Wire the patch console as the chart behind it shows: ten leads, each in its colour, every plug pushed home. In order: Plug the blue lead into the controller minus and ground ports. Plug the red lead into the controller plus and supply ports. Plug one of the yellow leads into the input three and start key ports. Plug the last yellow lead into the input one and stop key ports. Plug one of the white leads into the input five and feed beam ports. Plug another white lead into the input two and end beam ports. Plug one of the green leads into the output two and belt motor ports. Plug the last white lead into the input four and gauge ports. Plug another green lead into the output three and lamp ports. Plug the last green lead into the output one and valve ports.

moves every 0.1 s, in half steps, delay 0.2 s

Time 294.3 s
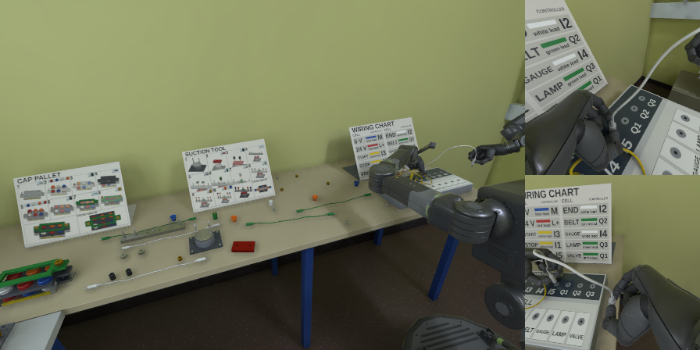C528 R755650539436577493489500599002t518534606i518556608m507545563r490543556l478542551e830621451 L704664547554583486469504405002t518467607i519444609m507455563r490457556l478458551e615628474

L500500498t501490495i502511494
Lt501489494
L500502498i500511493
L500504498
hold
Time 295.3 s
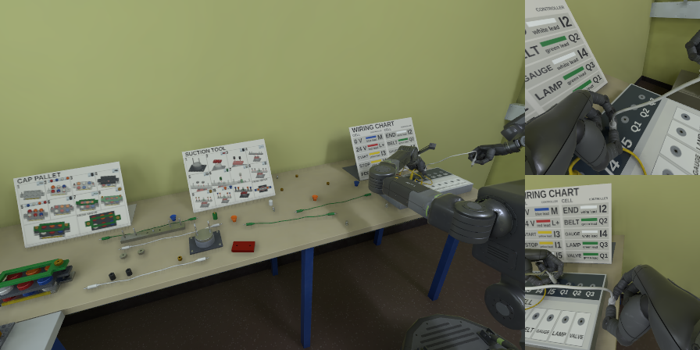C528 R755650539436577493489500599002t518534607i519556608m507545563r490543556l478542551e830621451 L704665546554583486469504405001t518466606i523445609m507455563r490457556l478458551e615628474

hold
hold
hold
L500502498t500490495m500500501r500500501l500500501
L500498498t500495498i498505496m500501505r500502503l501502502
L498490500496502496500t499501500i496496499m500502508r500501505l501502505
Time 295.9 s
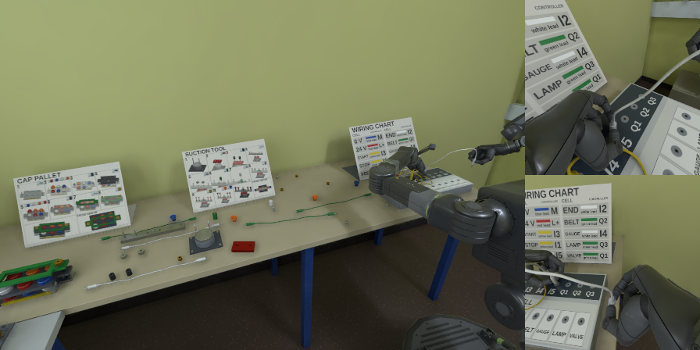C528 R755650539436577493489500599002t518534607i519556608m507545563r490543556l478542551e830621451 L704665546554583486469504405001t518466606i522445609m507455563r490457556l478458551e615629474

L498482498490502492500t500503501i496493499m499500506r500502505l501502507
L498474496t500503500i497493499m499500506r500501504l500501506
L500474494498500496500m500500505r500500502
L498482494i500498500m500501503r500500502
Lr500500502l500500501
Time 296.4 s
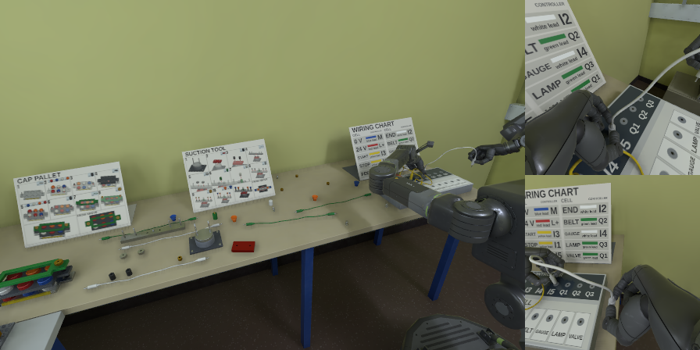C528 R755650539436577493489500599002t518534607i519556608m507545563r490543556l478542551e830621451 L704663546556581482468501405006t517469607i518439608m506456571r490459562l479461558e615629474

Li500501500r500500502
Lr500500502
Lt500497500i500503500
L498498498t500495500i501505500
L498498500498500502500
Li501505500m500499501
